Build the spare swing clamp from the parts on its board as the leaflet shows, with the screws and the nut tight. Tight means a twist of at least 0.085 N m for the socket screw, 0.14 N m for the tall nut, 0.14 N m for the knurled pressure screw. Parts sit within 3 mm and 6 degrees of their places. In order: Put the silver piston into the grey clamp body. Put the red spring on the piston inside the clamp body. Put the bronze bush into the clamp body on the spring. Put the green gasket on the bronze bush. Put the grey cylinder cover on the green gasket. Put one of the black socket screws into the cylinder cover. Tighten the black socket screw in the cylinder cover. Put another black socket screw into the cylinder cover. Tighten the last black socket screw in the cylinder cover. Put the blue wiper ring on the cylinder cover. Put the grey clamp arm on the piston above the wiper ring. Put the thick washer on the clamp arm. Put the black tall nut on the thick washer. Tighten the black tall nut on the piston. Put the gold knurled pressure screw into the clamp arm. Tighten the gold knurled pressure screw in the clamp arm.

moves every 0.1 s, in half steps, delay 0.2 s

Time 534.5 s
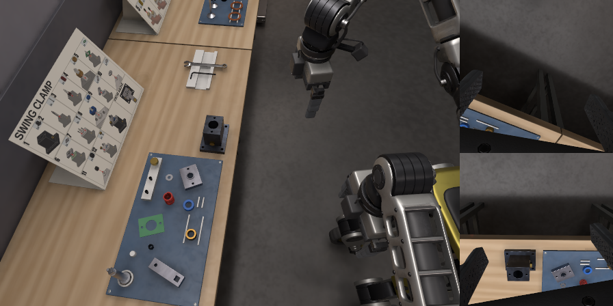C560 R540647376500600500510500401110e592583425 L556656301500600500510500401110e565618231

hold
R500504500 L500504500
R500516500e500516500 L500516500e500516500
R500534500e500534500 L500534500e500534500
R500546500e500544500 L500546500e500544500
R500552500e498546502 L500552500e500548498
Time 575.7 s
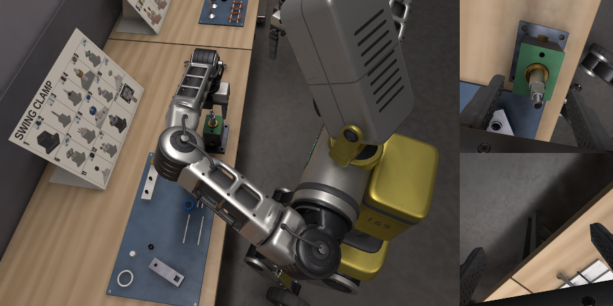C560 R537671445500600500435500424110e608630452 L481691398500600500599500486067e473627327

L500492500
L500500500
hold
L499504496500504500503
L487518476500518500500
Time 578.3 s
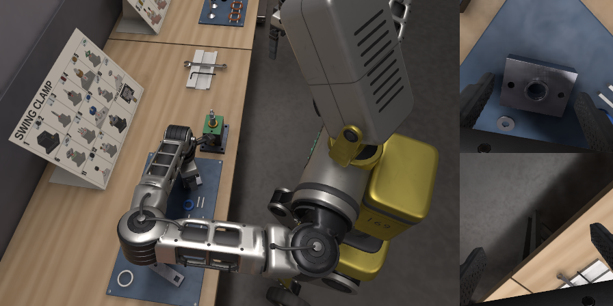C560 R537671445500600500435500424110e608630452 L464724361500600500534500406086e457645293

hold
L500500500500500500460
L500500500500500500460
L500500500500500500460
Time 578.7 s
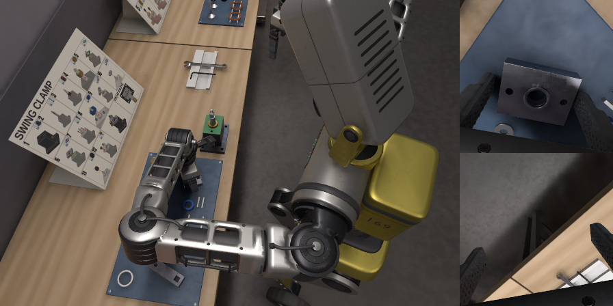C560 R537671445500600500435500424110e608630452 L463726361500600500534500406086e457645293

L500500500500500500490
L500500500500500500490
L500500500500500500490
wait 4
L505466509500504500500
L509432520500508500500e505458511
L519408539500516500500
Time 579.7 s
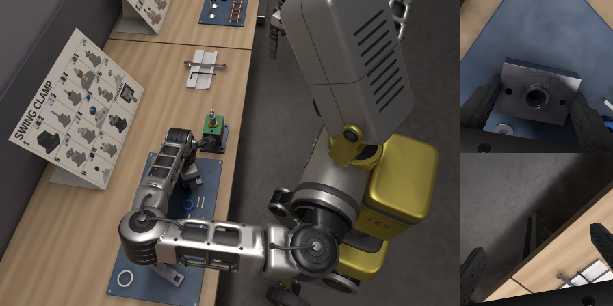C560 R537671445500600500435500424110e608630452 L464725360500600500534500406072e457644293

L527402554500522500500
L527402563500524500500
L529404563500526500500
L529404563500526500500
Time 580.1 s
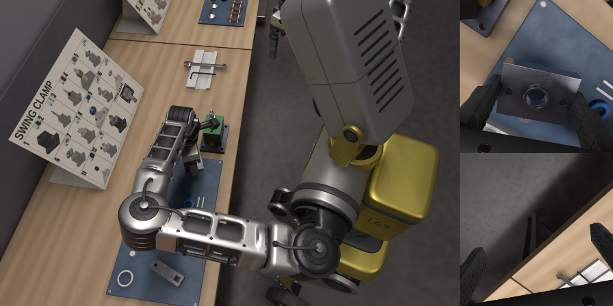C560 R537671445500600500435500424110e608630452 L468705370500600500521500402072e460634302

L531408563502524500500
L536426574502526500500
L539450580500526500500
L534488572500520500500
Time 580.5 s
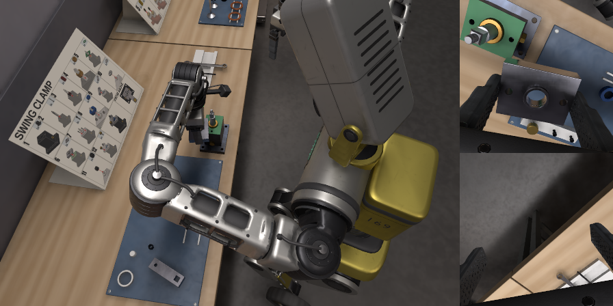C560 R537671445500600500435500424110e608630452 L475685384500600500501500400072e466627315

L525516552502516502500
L510518526
L501506508500502500500
L498498500
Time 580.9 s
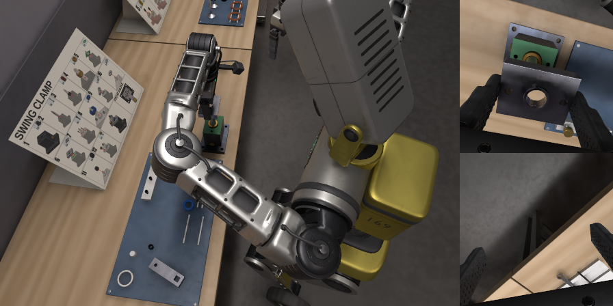C560 R537671445500600500435500424110e608630452 L482684398500600500486500401072e472629327

hold
hold
hold
L500516500
L500534500
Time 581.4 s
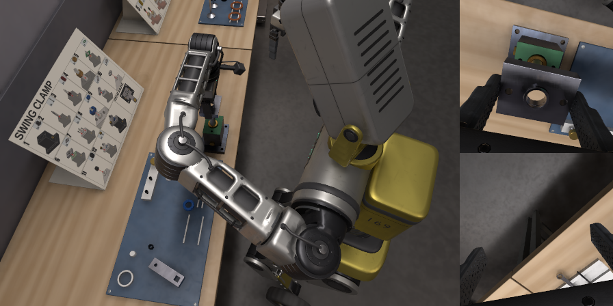C560 R537671445500600500435500424110e608630452 L481685398500600500486500401072e473629327

L500544498
L500542498
L500538500
L500532500
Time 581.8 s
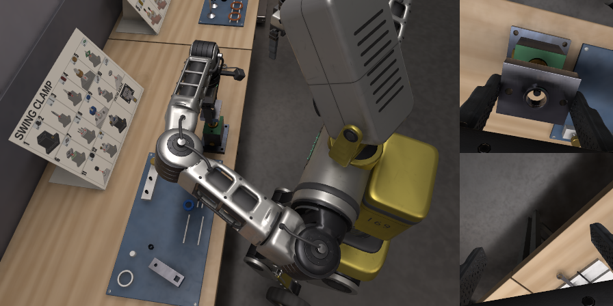C560 R537671445500600500435500424110e608630452 L481692398500600500486500401072e471633327

L500534500e499512504
L500538500e500510502
L500532500e499514504
L500522500
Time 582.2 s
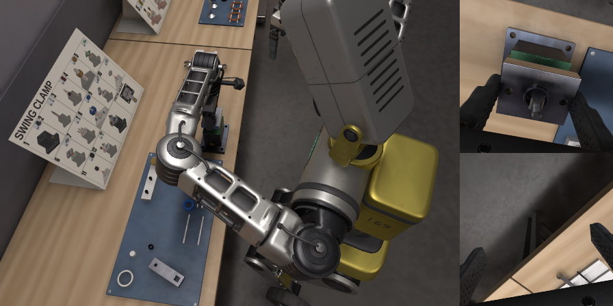C560 R537671445500600500435500424110e608630452 L481701398500600500486500401072e471637328

L500510500
hold
hold
L500500500500500500511
